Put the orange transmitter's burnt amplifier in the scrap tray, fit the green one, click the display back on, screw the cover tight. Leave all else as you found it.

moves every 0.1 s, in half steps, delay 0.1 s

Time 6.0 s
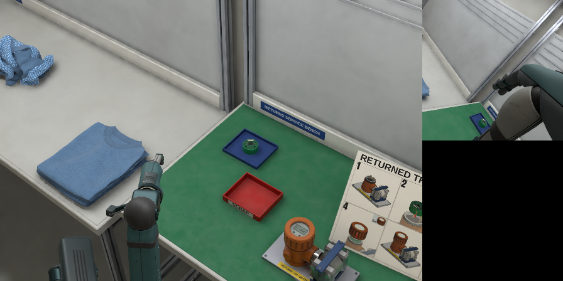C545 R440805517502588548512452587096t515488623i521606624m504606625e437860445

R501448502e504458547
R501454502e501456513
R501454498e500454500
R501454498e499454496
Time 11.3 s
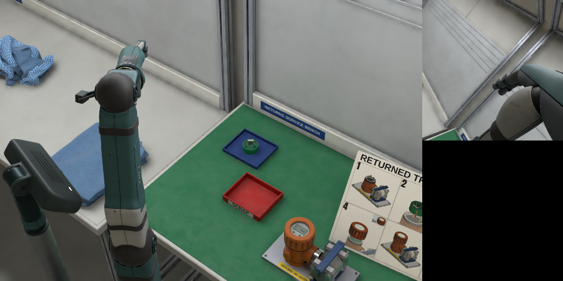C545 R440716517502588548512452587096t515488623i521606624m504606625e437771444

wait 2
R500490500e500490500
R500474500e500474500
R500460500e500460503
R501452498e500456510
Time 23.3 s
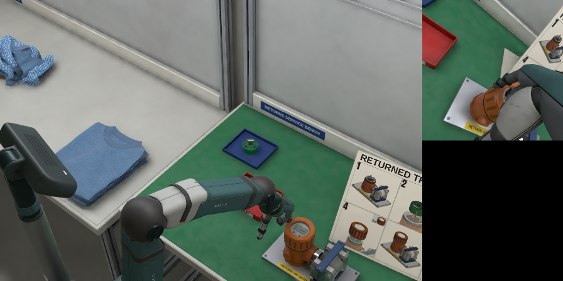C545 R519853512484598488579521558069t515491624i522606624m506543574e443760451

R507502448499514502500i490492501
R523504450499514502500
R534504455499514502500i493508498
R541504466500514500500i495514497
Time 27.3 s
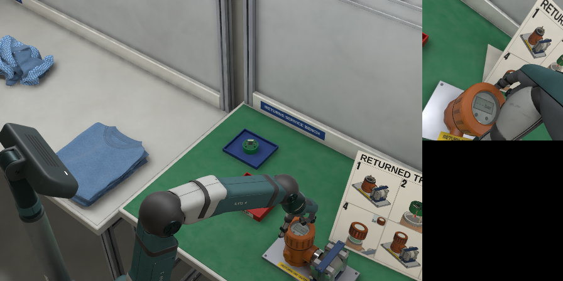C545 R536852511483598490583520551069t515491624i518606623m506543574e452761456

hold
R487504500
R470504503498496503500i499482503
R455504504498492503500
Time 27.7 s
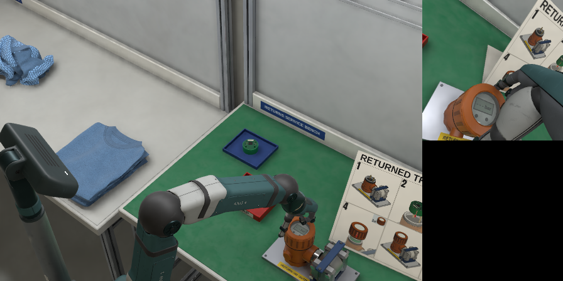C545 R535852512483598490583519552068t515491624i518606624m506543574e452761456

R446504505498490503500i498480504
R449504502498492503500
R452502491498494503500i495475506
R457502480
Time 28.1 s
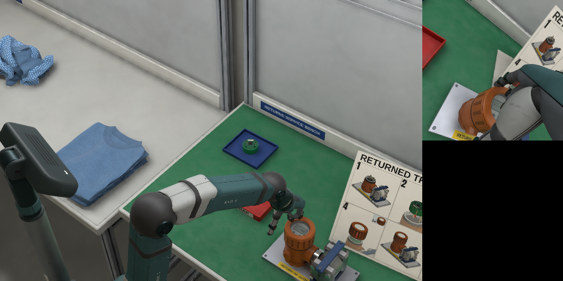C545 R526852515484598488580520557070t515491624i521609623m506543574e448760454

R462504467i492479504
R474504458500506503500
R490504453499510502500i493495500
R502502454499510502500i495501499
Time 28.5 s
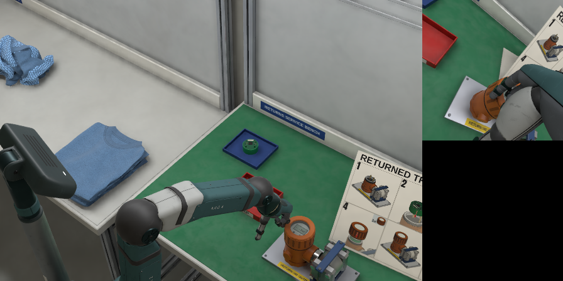C545 R518852510484598488580520557058t516491624i516585628m506543574e441760449

R510502457499510502500i496505499
R517500460499510502500i498507499
R525500466500510500500i499508499
R527500468500512500500i500508499
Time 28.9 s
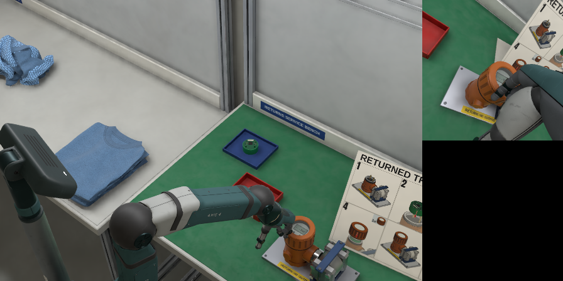C545 R520852502482598489583521552058t516491624i513585627m506543574e438759447

R518500456500514500500i500510499
R508500446500516500500i500511498
R508502459506524499500i501509499
R517504480513530500500i502508499
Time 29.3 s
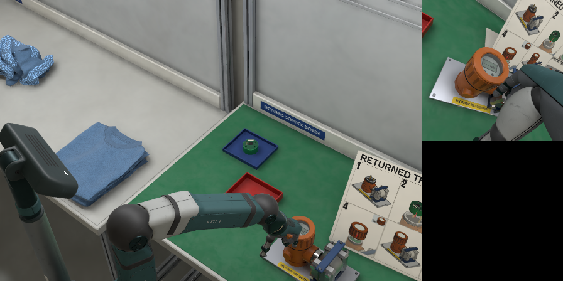C545 R522852494481598492588521543063t516491624i513594626m506543574e436759446

R528506499516534499500i502506499
R531506506517532498500
R529504512518530496500
R528506516518528496500
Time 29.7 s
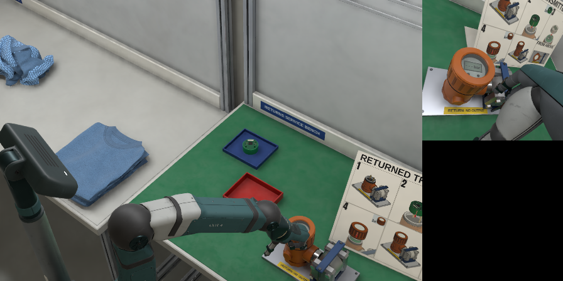C545 R527853494482598507596516524066t516491624i515600626m506543574e437759446

R527506518521526496500
R524506521521526496500
R520506523522522494500
R519506524520520493500
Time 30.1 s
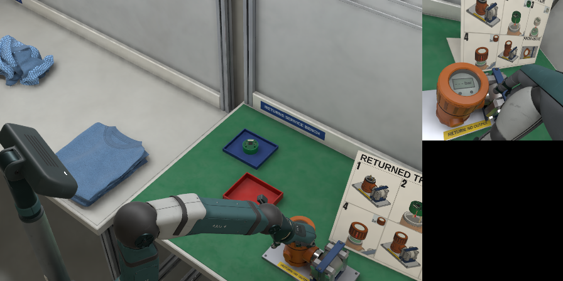C545 R533854499488596524599511507066t516491624i515600626m506543574e440759448

R517504528522518491500
R513504530523518492500
R509504532523516492500
R506506532523512492500
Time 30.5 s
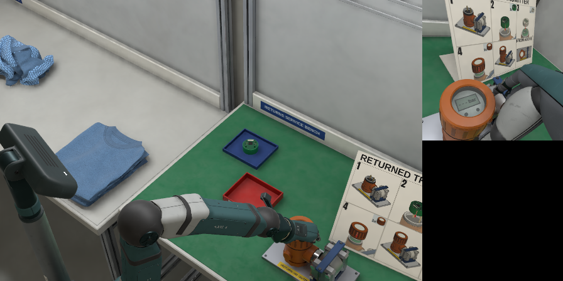C545 R536855505497592540600505495066t516491624i516600626m506543574e442760449

R502506531524510491500
R497506528523510490500
R497502518515506494500
hold
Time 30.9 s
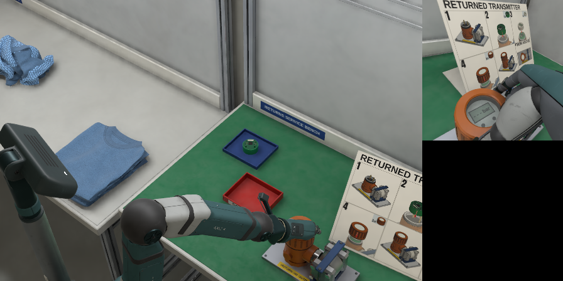C545 R537855512506584553599500488066t516491624i516600626m506543574e443760450

R500500503i500503499
hold
Rt500510501i500496500
Rt500515501i500491500
Ri499495500
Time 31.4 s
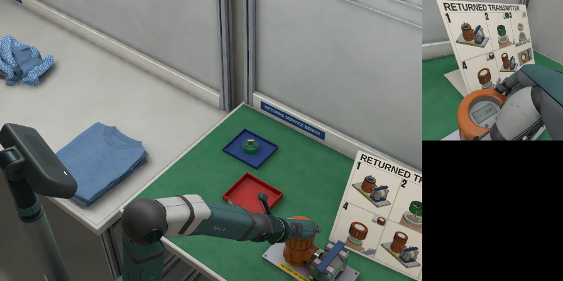C545 R537855512506584554599500488059t516496624i516597626m506543574e444760450

Rt499502500i499505499
Rt499506501i500498501m500500499
Rt500512501i501488503m500500497
R501500498497498500500t501518501i501482503
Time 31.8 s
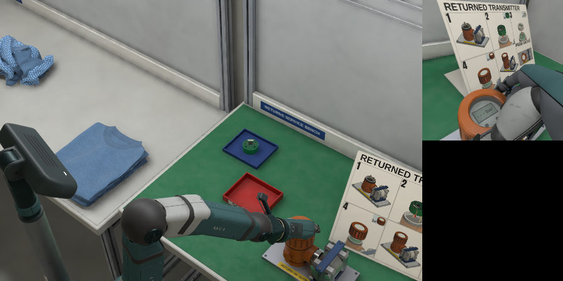C545 R537855512506584554599500488055t515500625i515597626m506543573e444760450

R502500501487488500500m500500497
R502498504476480502500t500519500i500484502m500500497
R502498507472474501500m500500497
R502498507473472500500m500500497
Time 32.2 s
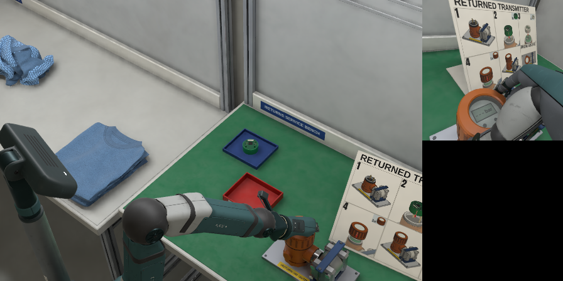C545 R537855512501589545600500497054t516501625i515595627m506543569e444760450

R502498507474472498500m500500497
R502498507474472498500
R501498506475470496500m500500497
R500500507476470495500
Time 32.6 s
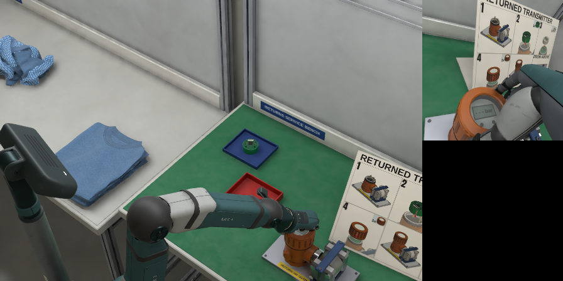C545 R537855512495596527598500517054t516501625i515595627m506543566e446760452

R500500507478470493500
R500500507480470493500m500501498
R500500507479470492500
R498500506480468490500
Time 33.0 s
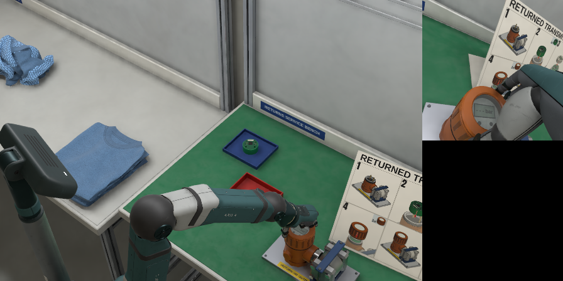C545 R537855513496599511593500538054t515501625i514596627m506544563e448760453

R498500506480468490500
R498500506481470488500
R496502505484470488500
R496500505482468487500
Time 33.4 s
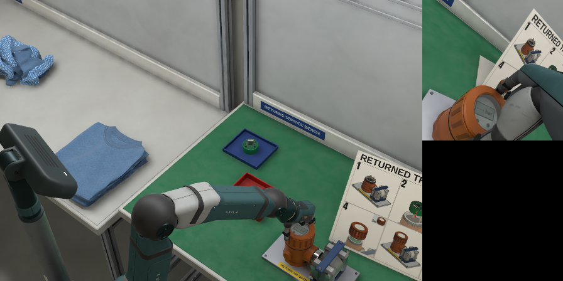C545 R537855513502600497582500557054t515501625i514596627m506544563e449761454

R496502505482468487500
R496502505484470485500
R495502504485470484500
R495502504488472483500
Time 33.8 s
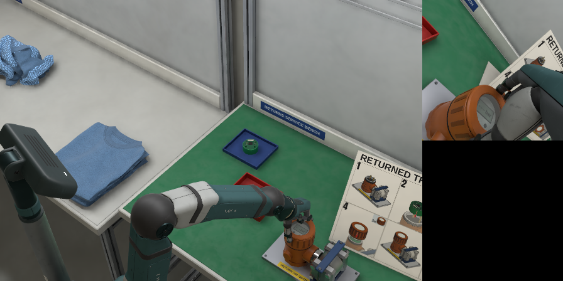C545 R537855513514598487567500574054t515501625i514596627m506544563e448761454

R496502502490478487500
R499502502492486491500
R499502502495490494500
R497502500495490494500
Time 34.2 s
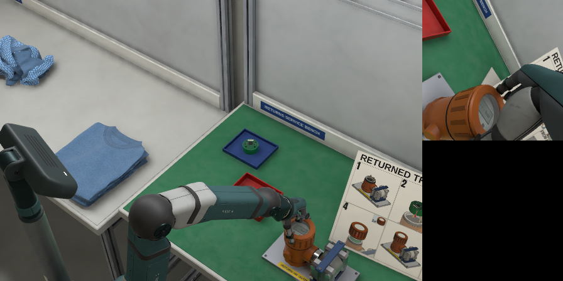C545 R537855513525595483556500583054t515501625i514595627m506544563e447760453

R497502500495490494500
R497502500496490492500
R497502500496492492500
R497502500495492494500
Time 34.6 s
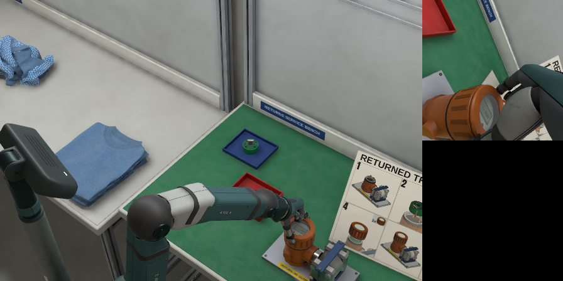C545 R537855513531593482550500586054t514501625i514596626m506544563e447760453

R499502502495492494500
R497502500496490492500
R497502500496490492500
R497502500496492492500
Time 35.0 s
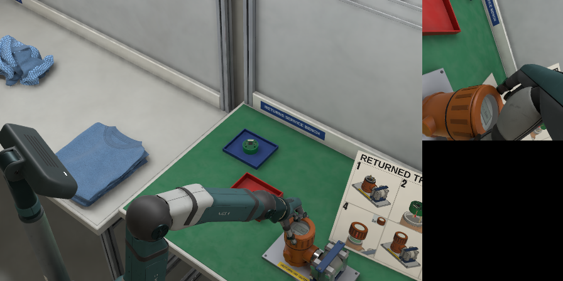C545 R537855513537591482544500590054t515501625i514596627m506544563e446760452

R497502500496492492500
R497502500496492492500
R497502500496492492500
R497502500496492492500
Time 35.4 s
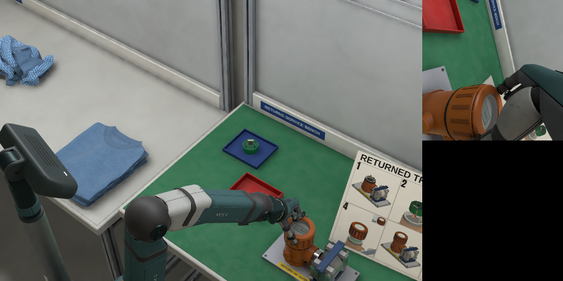C545 R537855513543588482539500592054t514501625i514596627m506544563e445760452

R497502500496492492500
R497502500496490489500
R496502499496486482500
R496500499494484481500
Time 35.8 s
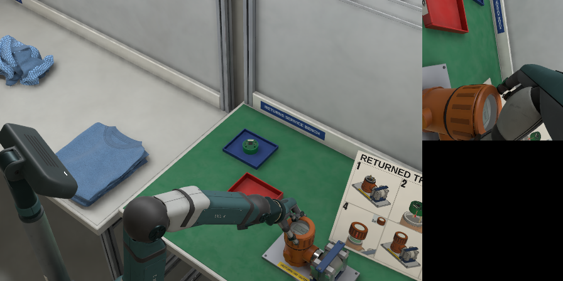C545 R537855513551585483533500595054t514501625i514596627m506544563e444760451

R500496500498496496500
R503494500504512515500
R506494499509522524500
R504492501509522522500
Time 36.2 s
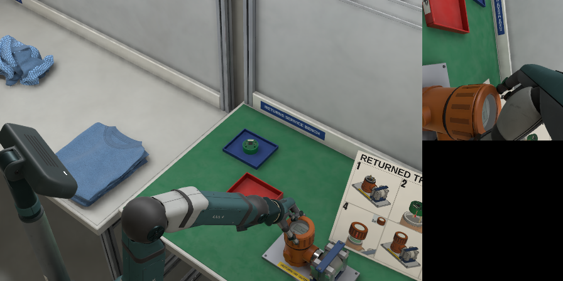C545 R537854513549585482533500594054t515501625i515596627m506544563e444760451

R504494501505512514500
hold
hold
hold
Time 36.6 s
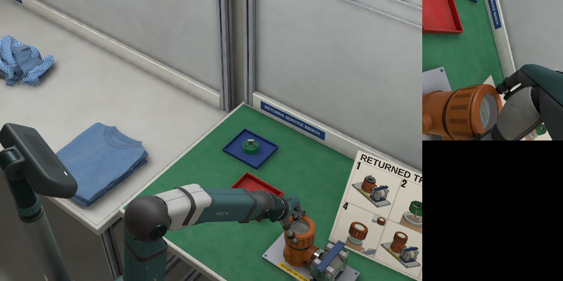C545 R537854513541589481541500591054t515501625i515596627m506544563e445760452

R501492498505508504500
R504488495510514507500
R504490495508512506500
R501494498t502519500i500485501m500501500
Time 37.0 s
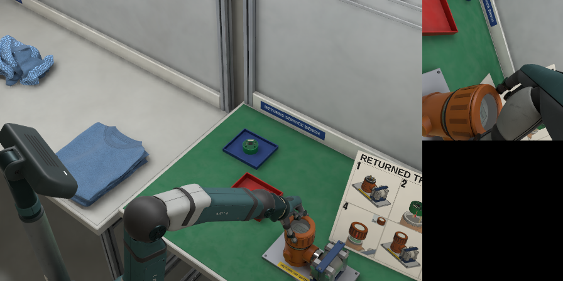C545 R537853513537591483546498589054t515501625i515596627m506544563e445760451

hold
hold
R500476497
R500454497
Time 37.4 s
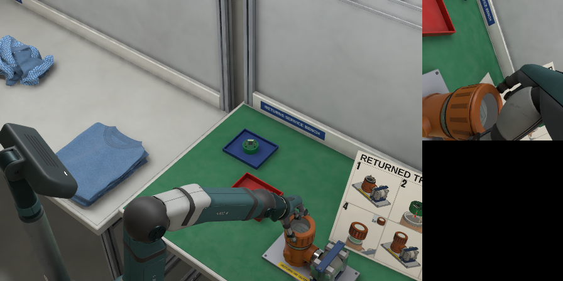C545 R537852513536592483547498588054t517502625i515596626m506545563e444760451

R498440499
R493442502500498500500
R476450509500494500500t499518500i500485502
R454460518500490500500
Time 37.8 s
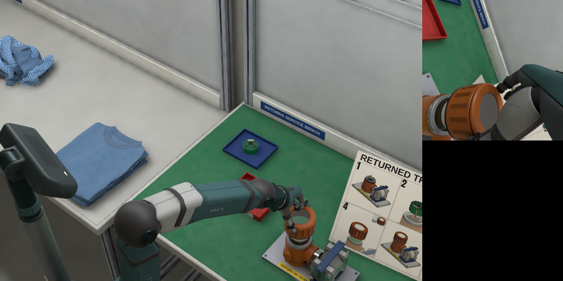C545 R536841513537591483546498589054t517502625i515596626m506545563e440760448

R427482530500484500500
R409504542499478502500
R401524546500474500500
R401538546500474500500
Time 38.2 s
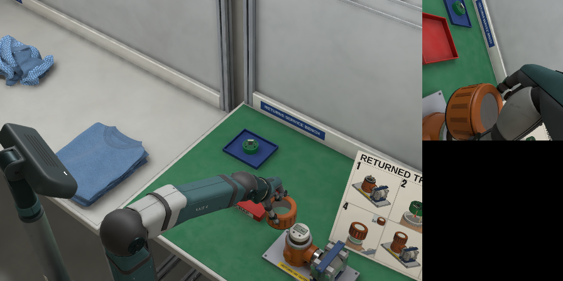C545 R522839520539591488535498594054t516502625i515597626m506545563e433760443

R404554541502476501500
R411564538500476503500
R418574536499478502500
R426582532500480503500
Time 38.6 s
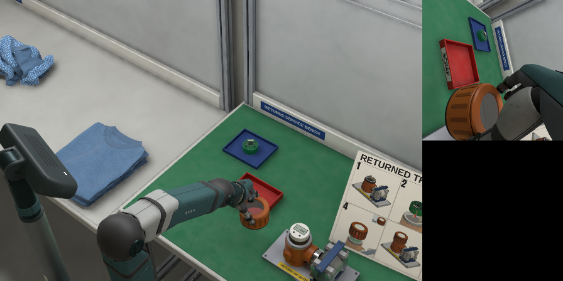C545 R504850528540591494518498598054t516502625i515597626m506545563e432760440

R438594529502484501500
R452602524502486501500
R470598517
R482586511500494500500
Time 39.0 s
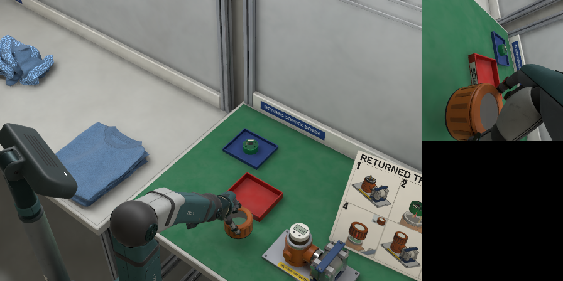C545 R493869533540591499508498600054t516503625i515597626m506545563e438759448

R489562504
R493540502
R497518500
hold
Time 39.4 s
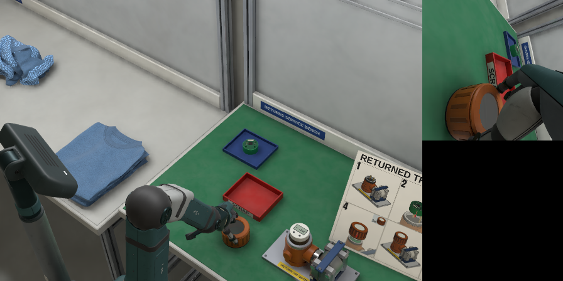C545 R492881534541591499506498600054t515503625i515597626m506545563e445761460

hold
Rt500508501i501492502
R500498500t500499500i500499500
Rt500497500i500502500
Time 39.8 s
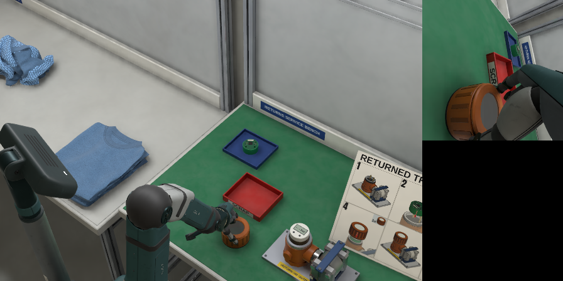C545 R492881534540591499506498600054t515503625i515598626m506545563e445761460

R499494502t500496500i500503499
R500478500t500491499i500506498m500499503
R503460500500504503500t500491499m500499506
R516444495501512506500i500501500
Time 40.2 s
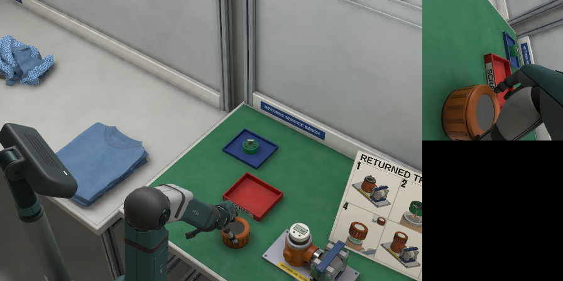C545 R492878534540591499506498600063t515495624i515602625m506545564e444761459

R531438488502520511500t500498500m500500506
R540442483502526514500i500499501m500500505
R546450479501530516500m500499505
R552458477501532516500
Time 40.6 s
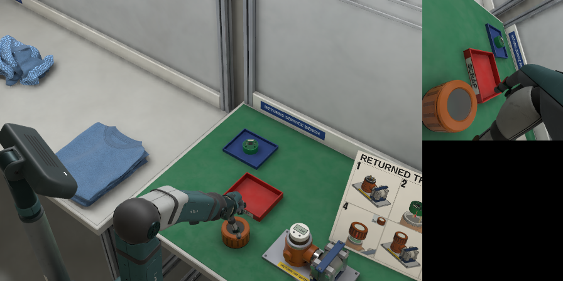C545 R497866532532594495521498598067t515491624i515602625m506544572e440760450

R557464478504532515500
R557468478505532514500
R555470476505532514500
R556474475506532512500
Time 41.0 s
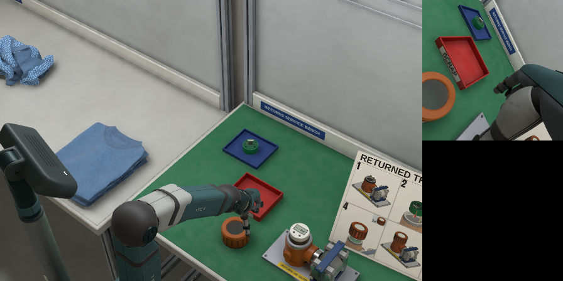C545 R508859527520598492543499590066t515491624i515601625m506543574e439759448

R558476476506532512500
R559476474506532512500
R559476472507532510500
R560480470508534509500
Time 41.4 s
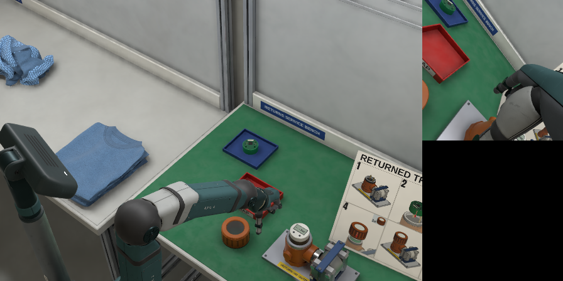C545 R518854523510599493563500578066t515491624i515601625m506543574e440760449

R564484468508534509500
R570490467508532509500
R570496467507530508500
R554510471506524505500
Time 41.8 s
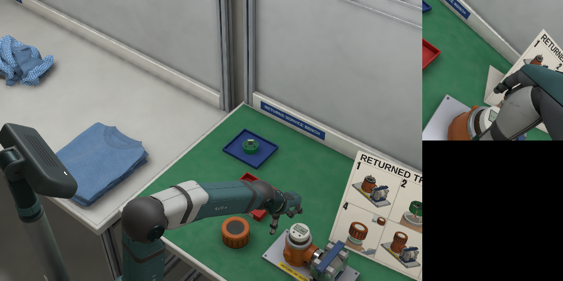C545 R531851517502600498579500561066t515491624i515601625m506543574e444760451

R536524479503516502500
R518534486502508501500
R509534492
R504522495
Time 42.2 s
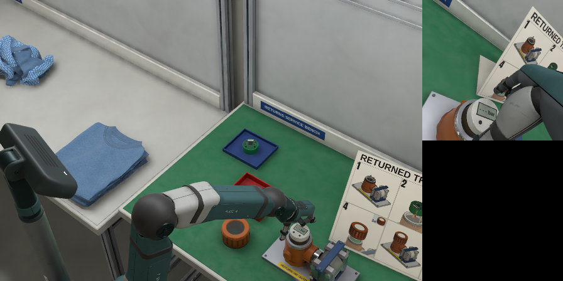C545 R537856513499600500585501552066t515491624i515601625m506543574e449761454

hold
hold
hold
Rt500512500i500490500
hold
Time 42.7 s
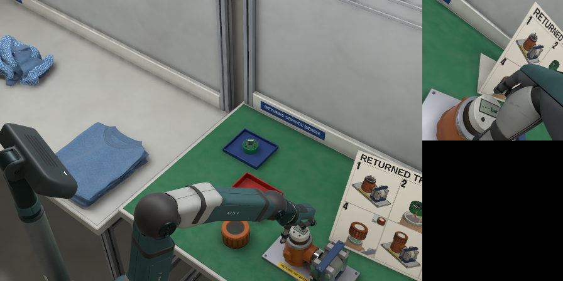C545 R537858513499600500585501553065t515492624i515601625m506543574e450761454

Rt500511500i500490500
Rt500510499i500491499
Rt500512500i500489500
Rt500512500i500489500
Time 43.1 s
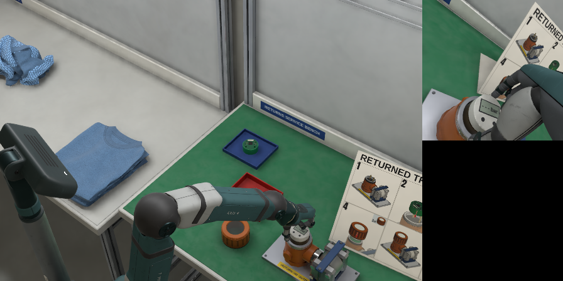C545 R537858513499600500585501553042t515507624i515586625m506543574e450761454

Rt500512500i500488500
Rt500509500i500501500
Rt500499500i501498500
Rt500502499i501493499m500500499
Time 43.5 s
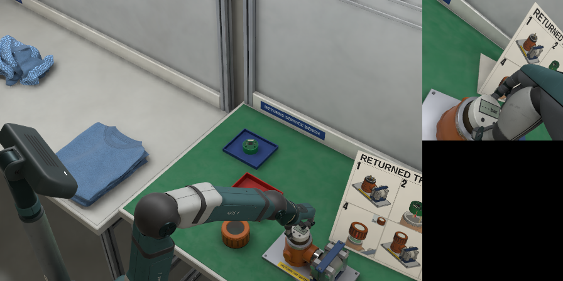C545 R537858513499600500585501553032t515516625i515582626m506543574e450761454

Rt500506499i501487499m500500497
Rt501508499
Rt501510499i501488499m500500497
R498498499m500500497
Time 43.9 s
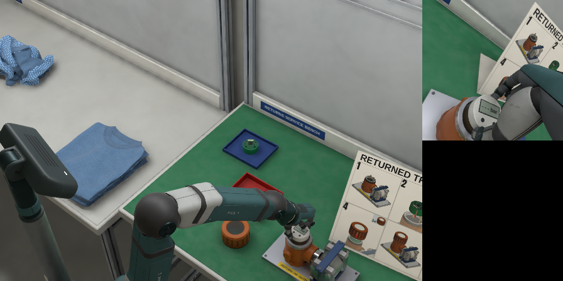C545 R537858513499600500585500553031t515515624i515580626m506543571e450761454

R498484499m500500497
R500464500m500500497
R503450510501498498500i501487499m500500497
R507456528501496498500
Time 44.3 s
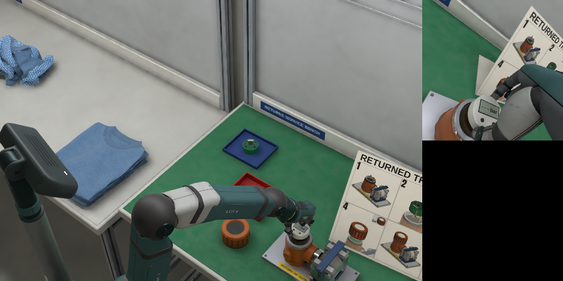C545 R537853513500600500585500553031t515516624i515580626m506543567e449761454

R514476555500492500500t500510499m500500497
R518502583499488502500
R520528600500484500500
R523552602500486500500i501489499m500501498
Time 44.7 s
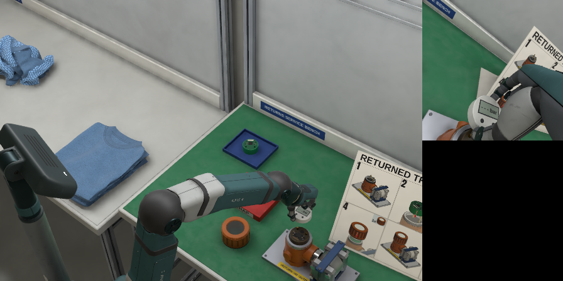C545 R540850526499600500581501558032t515515624i515579626m506543564e452762457

R524568595501488498500
R524578588501490498500
R518586579501490498500
R516594569501492498500
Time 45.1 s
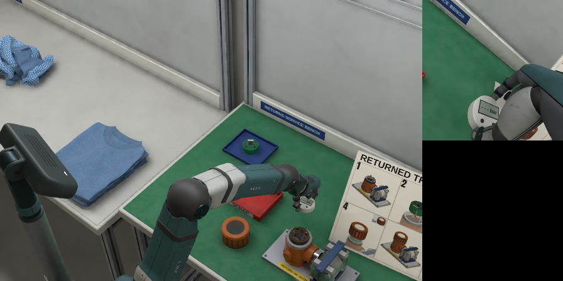C545 R546864544499600499576501565032t515515624i515579626m506544563e466768471

R510596553
R508594533503498500500
R502576517
R498554509
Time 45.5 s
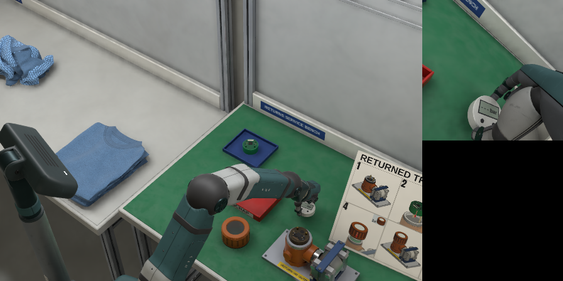C545 R548883554499600499574501568032t515515624i515579626m506544563e476778482

R498530503
R497514500
hold
hold
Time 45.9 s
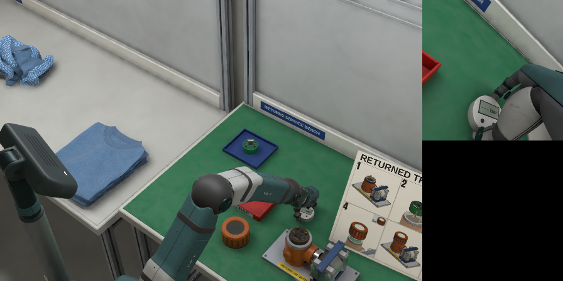C545 R548889554500600500574500568032t515515624i515579626m506544563e479781485

hold
Rt501505499i501494499
R500498500t501500500i500500501
Rt500498500i500502500
R500494500t500496500i500504500
R498478499t500490500i500510499m500499503
R500456497t500490500i500510499m500499506
